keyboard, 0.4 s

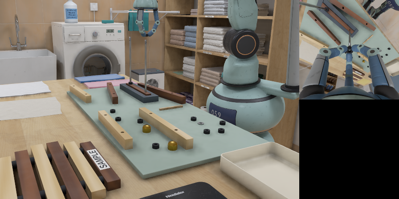R -16 77 1213, -1 100 0, 59 0 -80, 13, tips 0 -14 146, 14 8 146, -13 7 146. Base. Camera 363, 0 28 96, 100 -1 0

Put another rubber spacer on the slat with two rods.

> d1 f6 w1 x13
